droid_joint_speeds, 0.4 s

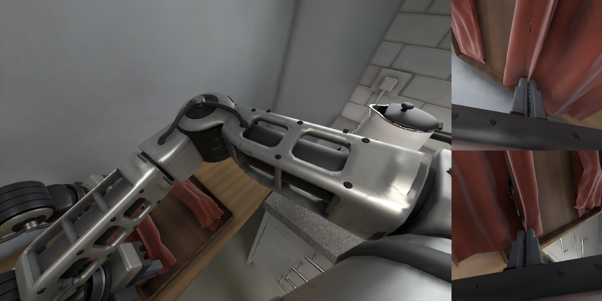R joints 84 -23 -107 93 -94 103 -82, 237 79 34, 18 -43 -89, 31 -83 46, 2. L joints 70 58 -92 121 -131 52 -81, 441 152 30, 45 -31 -84, -30 83 -47, 2. Torso joints 483. Base. Head -22 45. Camera 115 -31 448, 66 -27 -71, -37 -93 0

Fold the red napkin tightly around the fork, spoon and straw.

[-0.05, 0.00, 0.01, -0.01, -0.05, 0.04, -0.01, 1.00, -0.01, 0.01, -0.01, 0.00, -0.01, -0.02, 0.00, 1.00, 0.003, 0.000, 0.000, 0.000, 0.00, 0.00]
